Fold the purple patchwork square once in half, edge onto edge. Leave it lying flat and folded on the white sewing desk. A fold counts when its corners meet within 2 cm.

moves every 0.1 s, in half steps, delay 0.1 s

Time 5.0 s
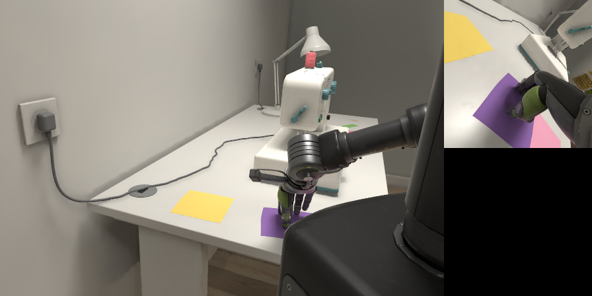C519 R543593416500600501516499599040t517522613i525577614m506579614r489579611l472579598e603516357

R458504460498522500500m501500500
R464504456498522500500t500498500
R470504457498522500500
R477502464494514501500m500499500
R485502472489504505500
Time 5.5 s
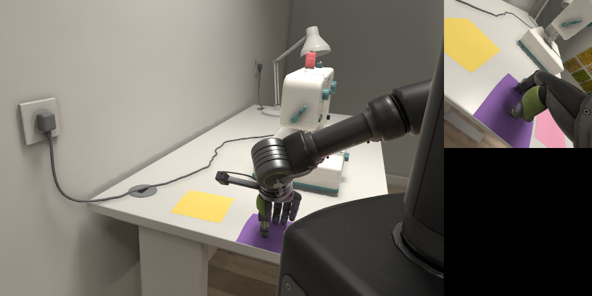C519 R532593406500600500537500593040t517522613i525577614m507579614r489579611l472579598e590512361

R492502481t499500500
R497502488494500501500t499501500
hold
hold
hold
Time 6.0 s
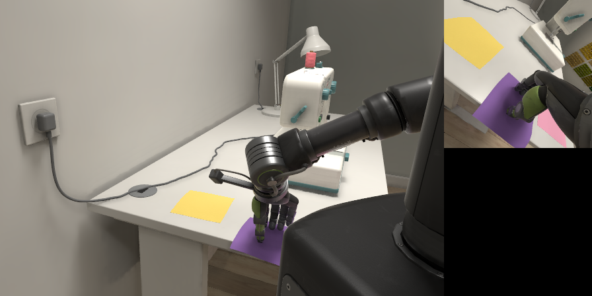C519 R531593403498600496538505592040t516522613i525577614m507579614r489579611l472579598e591512360

R492492475508500497500t500498500i500503500m499501500r500502500l500502499
R484482454517498492500m499502500
R483480444525498490500t500497500i500503500m500503500r500502500l500503499
R487488444527500491500i500502500
R489500447529500489500t500499500r500501500e443490504
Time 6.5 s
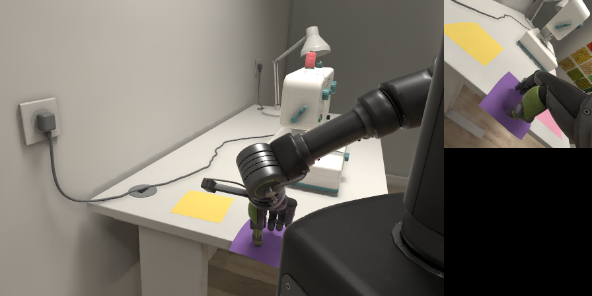C519 R529590394503600509537490592045t516520613i525580614m506581614r489581611l472579598e584507359

R490508455532500485500
R493518465534500485500
R494522475536500485500
R497524486536500485500m500499500
R498522496533500487500t500501500r500498500l500501500e414522494
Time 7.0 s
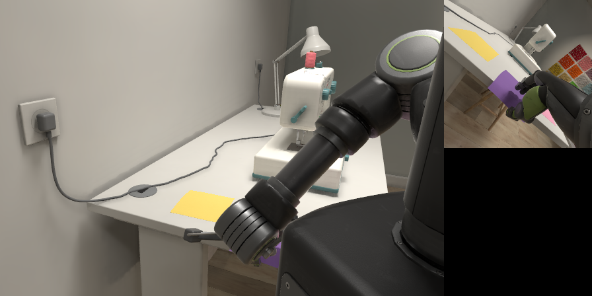C519 R527593386515591539534459584046t516519613i525581614m507581614r489581611l472579598e563509361

R502516504525500490500t501507499i500497500m500498500e433514487
R503508510517500494500t500503500i500498500m500498500l500497501e455504486
R507502515508500497500t500505500i500496500m500495500r500495500
R507496515t500503500m500495500r500495500l500496501
R505492509t500504500m500495500r500495500l500497501
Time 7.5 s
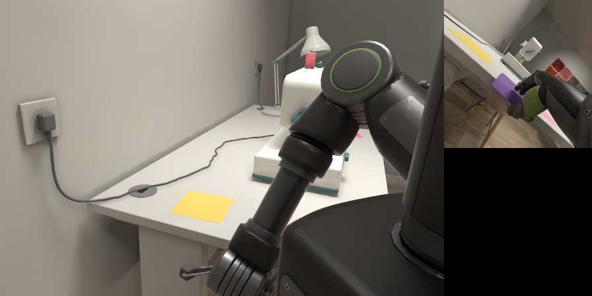C519 R528596388521582553531443576039t516523613i525578614m507578614r489579611l472577599e552511359

R502492502t500503500i500496500m500495500r500495500l500496500
R498494498t500503500i500493500m500495500r500495500l500496500
R496494496t500504500i500492500m500495500r500495500l500499500
R498492496498500500500t500504500i500497500m500495500r500495500
R498492496t500504500i500496500m500495500r500494500l500498501
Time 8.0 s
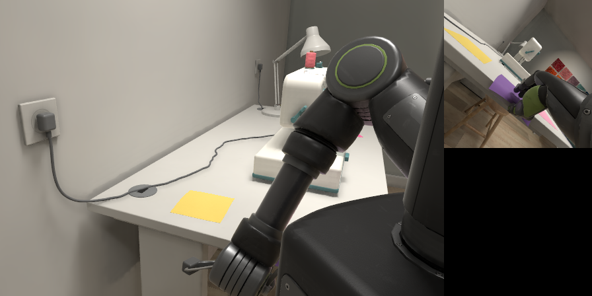C519 R529595389521582553531443576026t516528613i525571614m507570614r489571611l472572599e554510358

R498494496496500502500t500504500i500496500m500496500r500496500l500494501
R498494496496500502500t500504500m500494500r500495500l501500500
R498494496496500502500t500504500i500496499m500494500r500494500l501497500
R498494498496500502500t500504500i500495499m500494500r500494500l500495500
R498496498496500502500t500504500i500495499m500494500r500494500
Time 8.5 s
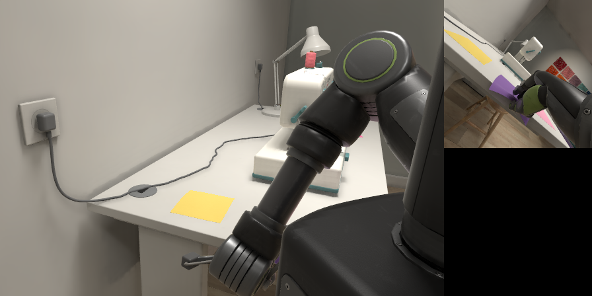C519 R528593388520584550531446578013t516534613i525564613m507563615r489563612l473569599e556508358

R500498498496500502500t500505500i500495499m500494500r500494500l500495500
R500498498496500502500t500505500i501496499m500494500r500494500l500495500
R498498498496500502500t500505500i500496499m500493499r500493499l500495500
Rt500505500i500496499l500495499
R500498500498500500500t500505500i500496499l500495499
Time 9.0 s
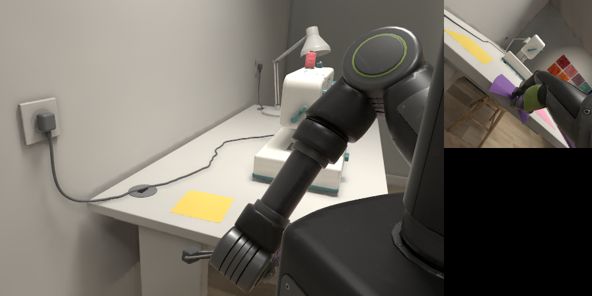C519 R528593388519586547532449580000t516540614i525556611m507554615r489554612l472560599e558507358

R503494506494500501500t500505499l500495499
R507490515489502505500t500508498
R508482519481502508500t501511496i499496498m499496498
R508474519475500510500t503526489i497490496m499492496
R508470517473498511500t506538479i496484492m498488494
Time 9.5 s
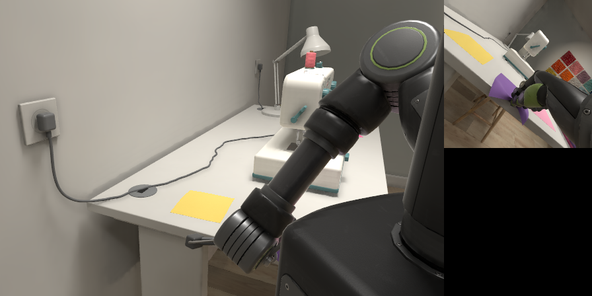C519 R529591391515592537535460585000t516542614i525554610m507554615r489551611l473551598e570503357

R506472517473500511500t507540477i496482491m498486494
R505482513481500508500
R501490508489500505500m497487493
hold
hold
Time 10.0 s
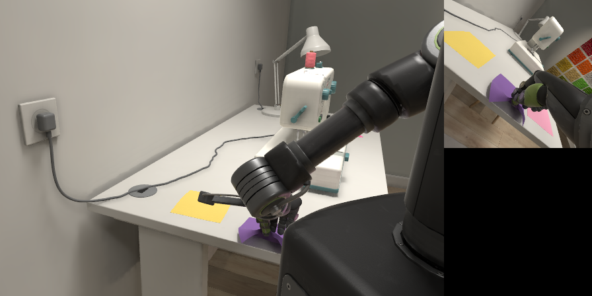C519 R531586394508598520537478590000t516544612i525553610m507554616r489551611l473551598e582501356

R498498498
hold
hold
hold
hold
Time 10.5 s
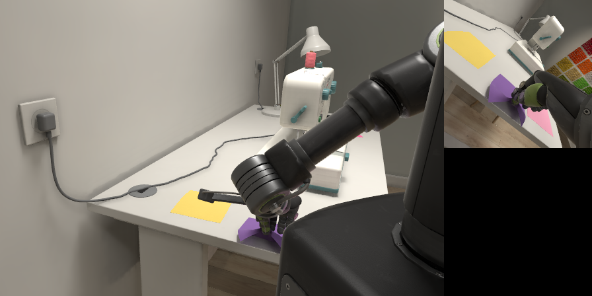C519 R531586394508598521537478590000t516545612i526554610m508555616r489551611l473551598e581501356

R501492508488500503500t507537478
R506486519475502510500
R511486531469502513500
R516494540466500515500
R516502544464500515500
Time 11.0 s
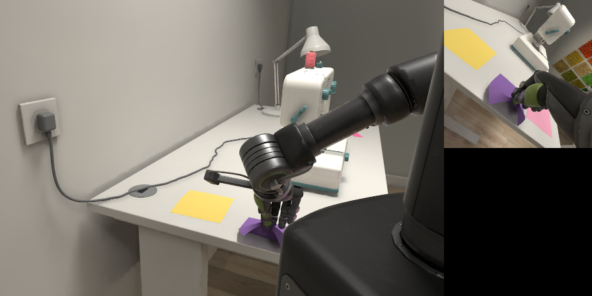C519 R532584398502600503538497592000t516545612i526554611m509556616r489551611l473551598e592504355

R516508542464500515500
R516516540466500515500
R516520538466500515500
R513522531467500513500
R510520523467500513500
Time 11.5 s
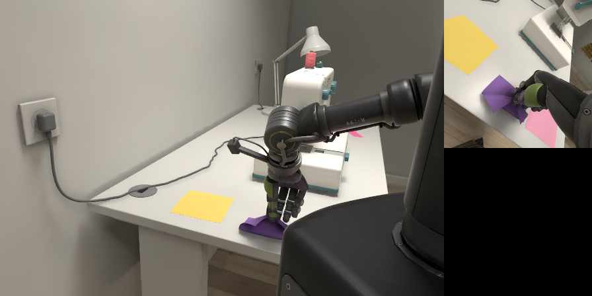C519 R536588408488595471536532588000t516546612i526554611m509556616r489551611l473551598e597513359

R505516515475500512500
R503510508485500509500
R502504502494500503500
hold
hold
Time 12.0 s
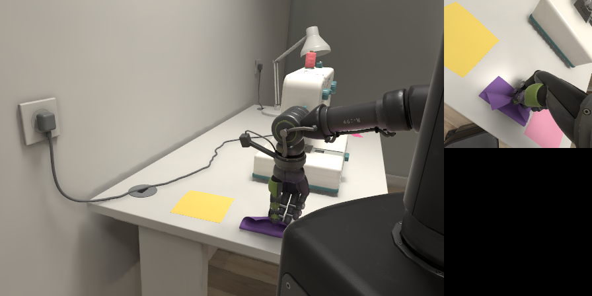C519 R537591411481587455533549581000t516546612i526555611m509557616r489551611l473551598e597517361

hold
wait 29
R503498492
R505498488t506534480i495482491
R503498490t504526487i497489495m497490495r500504501l499505501
Rt501507497i499501500m498501498r500511501l499511502
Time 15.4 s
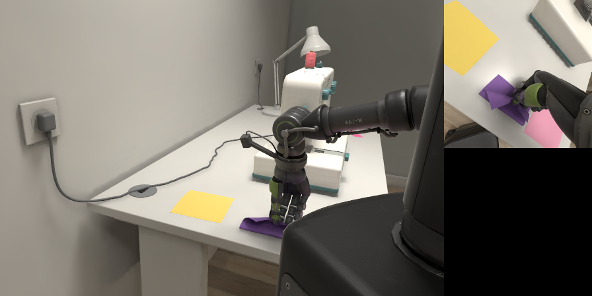C519 R538591410481588456533548581000t516546612i526555611m509557616r489551611l473551598e598517360

R500496498t500489501i499510502m498509498r500511500l499512502
R500494500t500485501i499512502m499510499r500511500l500513501
R501494506t501483501i499512502m499510499l500510500
R503494510t500495501i500502500m500501499r500502500l500503500
R506492517t500496501i500503501m500503500r500506500l500506500
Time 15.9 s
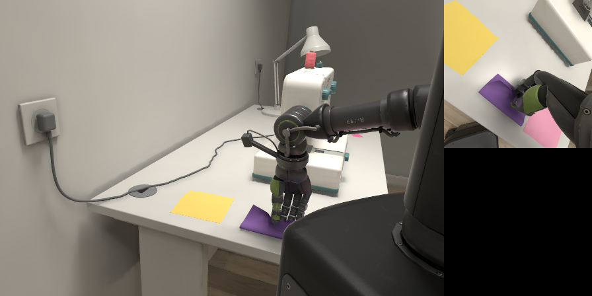C519 R539590410481588456533548581016t516535613i525567613m507567615r489564611l472564599e598517360

R510488523t500498500r500506500l500506500
R512476525506500497500t500491500i500508501m500509500r500511500l500511499
R510460521515500493500t500497500i500502500m500503500r500503500l500504500
R503434510523500490500t500493500i500506500m500506500r500506500l500507499
R498416498527500489500t500498500i500502500m500502500r500502500l500504500
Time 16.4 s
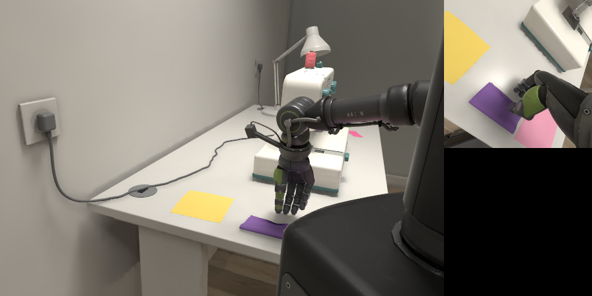C519 R541585416483590460534544583029t516528613i525573614m507573614r489573611l473572599e597516360

R493412487527500489500t500492500i500508500m500507500r500508500l500507499
R492422479523500490500t500488500i500511499m500511500r500512500l499511497
R492448481515500493500t500484500i500515498m500516500r500514500l499514496
R495472489508500497500t500483500i500516498m500517500r500516500
Rl500507497
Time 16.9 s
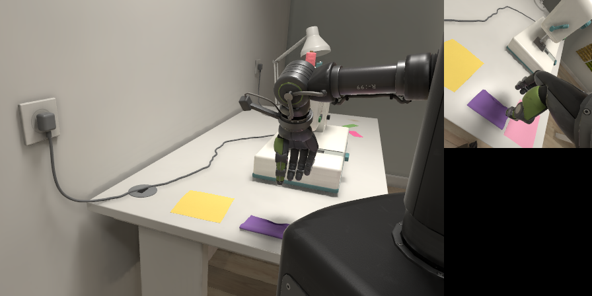C519 R540566414491598480537522590053t516516613i525584613m507585615r489586612l472584597e600507354

Rl500506497
hold
hold
R498498498
hold
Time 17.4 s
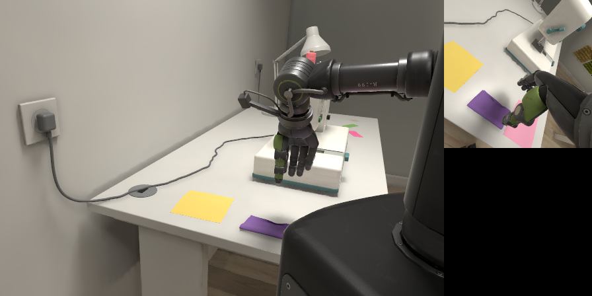C519 R540565414492598481537521590076t516504613i525595611m507596615r489597612l472590594e600507353

hold
hold
hold
hold
hold
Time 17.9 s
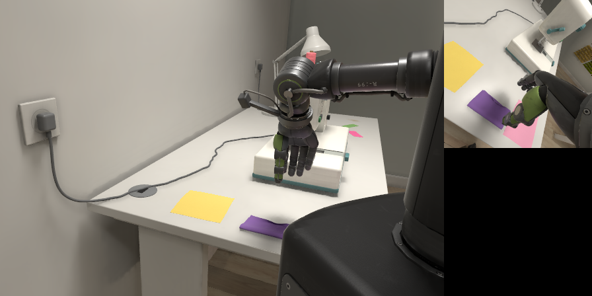C519 R540565414492598481537521590076t516504613i525595611m507596615r489597612l472591594e600507354

done
